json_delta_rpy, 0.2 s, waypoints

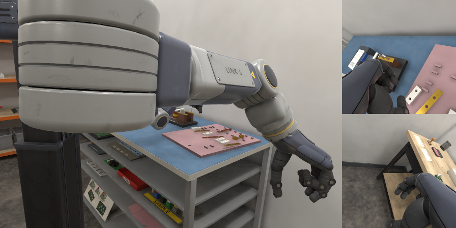R 493 -240 175, 1 0 -100, 100 0 1, 49, tips 15 14 125, 24 79 126, 6 78 125, -10 40 66, -21 40 60. L 383 619 112, 1 0 -100, 8 -100 0, 12, tips 17 -27 107, 17 -66 107, 7 -43 74, -10 -41 66, -22 -40 59. Base. Camera 251 -658 428, -2 97 -25, 100 3 4

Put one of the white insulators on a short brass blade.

{"right": {"position": {"x": -0.1, "y": 0.6, "z": 0.0}, "rotation": {"roll": 0.1, "pitch": -0.1, "yaw": 0.2}, "thumb": {"thumb_x": 0.1, "thumb_y": -0.3, "thumb_z": 0.0}, "middle": {"middle_x": 0.0, "middle_y": -0.8, "middle_z": 0.0}, "ring": {"ring_x": -0.1, "ring_y": 0.1, "ring_z": 0.0}, "little": {"little_x": -0.5, "little_y": 0.0, "little_z": -0.6}}, "left": {"position": {"x": 41.9, "y": -68.9, "z": -40.0}, "rotation": {"roll": 0.2, "pitch": 0.0, "yaw": 24.4}, "grip": 0.14, "thumb": {"thumb_x": -0.9, "thumb_y": -0.1, "thumb_z": 0.1}, "index": {"index_x": -0.2, "index_y": -0.4, "index_z": 0.9}, "middle": {"middle_x": 0.0, "middle_y": 0.0, "middle_z": 0.1}, "ring": {"ring_x": 0.0, "ring_y": 0.0, "ring_z": 0.1}, "little": {"little_x": -0.1, "little_y": -0.1, "little_z": -0.5}}, "base": {"forward": 0.0, "left": -0.1, "turn_left": 0.0}}
